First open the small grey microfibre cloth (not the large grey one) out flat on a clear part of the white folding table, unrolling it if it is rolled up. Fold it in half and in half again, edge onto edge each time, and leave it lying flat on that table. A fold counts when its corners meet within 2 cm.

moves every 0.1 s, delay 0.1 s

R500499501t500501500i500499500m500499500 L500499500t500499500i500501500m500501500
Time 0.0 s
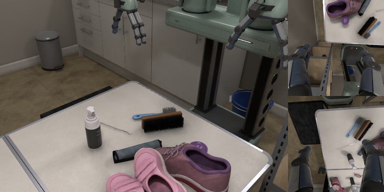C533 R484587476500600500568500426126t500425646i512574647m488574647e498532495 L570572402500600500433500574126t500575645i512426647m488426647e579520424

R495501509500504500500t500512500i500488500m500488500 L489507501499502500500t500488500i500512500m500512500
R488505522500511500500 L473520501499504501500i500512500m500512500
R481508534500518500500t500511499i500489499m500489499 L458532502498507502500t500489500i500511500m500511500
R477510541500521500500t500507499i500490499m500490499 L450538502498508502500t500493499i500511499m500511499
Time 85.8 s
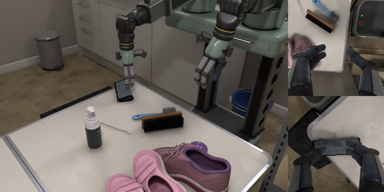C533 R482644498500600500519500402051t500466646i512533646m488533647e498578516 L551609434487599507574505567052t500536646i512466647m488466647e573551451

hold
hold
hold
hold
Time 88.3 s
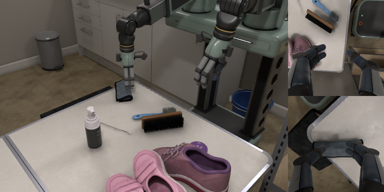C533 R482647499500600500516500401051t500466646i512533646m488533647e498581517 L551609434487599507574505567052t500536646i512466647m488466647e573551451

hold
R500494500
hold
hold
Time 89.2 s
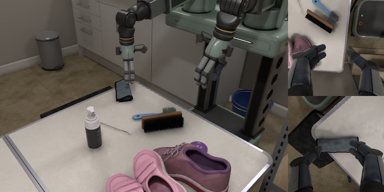C533 R482640499500600500517500401080t500451646i512548647m488548647e499575517 L551609434487599507574505567052t500536646i512466647m488466647e573551451

R501505499500497500500
R501505499500497500500
R501505500500497500500
R501505500
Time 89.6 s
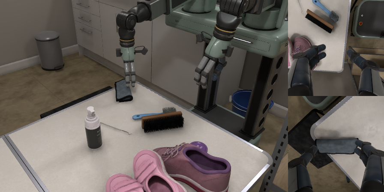C533 R482642499500600500520500402098t500442646i512557647m488557647e499577517 L551609434487599507574505567052t500536646i512466647m488466647e573551451

R501505500500498500500
R501505499500497500500
R501505499
R501505499500497500500
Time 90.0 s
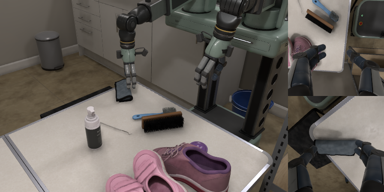C533 R483644499500600500523500403098t500442646i512557647m488557647e499578517 L551609434487599507574505567052t500536646i512466647m488466647e573551451

R501506500
R501507500500498500500
R501509500
R501511500
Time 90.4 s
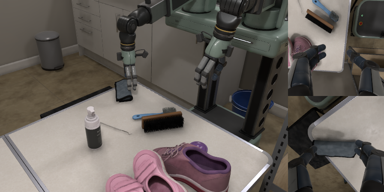C533 R483646499500600500525500403098t500442646i512557647m488557647e499580517 L551609434487599507574505567052t500536646i512466647m488466647e573551451

R500512500
R501511500500499500500
R502509500
R503507501500498500500
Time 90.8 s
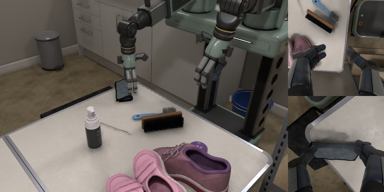C533 R483650498500600500526500403098t500442646i512557647m488557647e499583516 L551609434487599507574505567052t500536646i512466647m488466647e573551451

R505504501
R505502501500498500500
R506501501500498500500
R506501502500498500500
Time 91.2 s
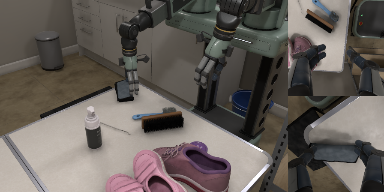C533 R485652499500600500528500404098t500442646i512557647m488557647e500585517 L551609434487599507574505567052t500536646i512466647m488466647e573551451

R506501502500498500500
R506501502500498500500
hold
hold
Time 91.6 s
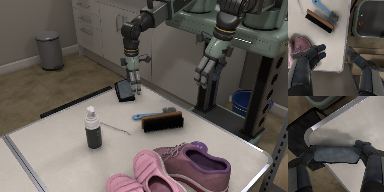C533 R486652499500600500530500405098t500442646i512557647m488557647e502585517 L551609434487599507574505567052t500536646i512466647m488466647e573551451

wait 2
R500503500
R500506500
R500508500
R500508500
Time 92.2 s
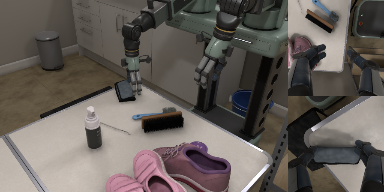C533 R487653499500600500530500405098t500442646i512557647m488557647e503586517 L551609434487599507574505567052t500536646i512466647m488466647e573551451

R500506500
hold
hold
hold
